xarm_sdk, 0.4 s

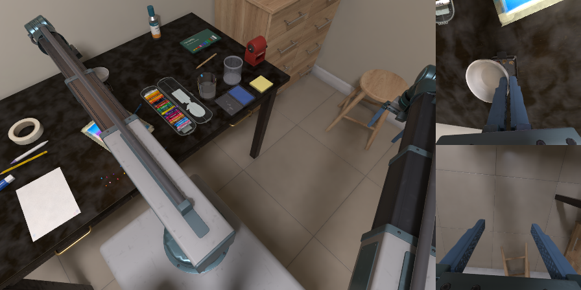R 774 35 87, 0 0 -100, 0 100 0, 80. L 122 979 92, 22 0 -98, -98 1 -22, 4. Camera 8 54 773, 36 40 -84, 75 -67 0
right.set_servo_cartesian([773.9, 35.0, 87.0, -179.9, 0.0, 180.0])
right.set_gripper_position(850)
left.set_servo_cartesian([121.9, 979.5, 92.0, -167.2, 0.0, -90.3])
left.set_gripper_position(44)

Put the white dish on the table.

right.set_servo_cartesian([773.9, 35.0, 87.1, -180.0, 0.0, 180.0])
left.set_servo_cartesian([161.8, 980.4, 92.5, -167.2, 0.0, -90.4])
left.set_gripper_position(43)
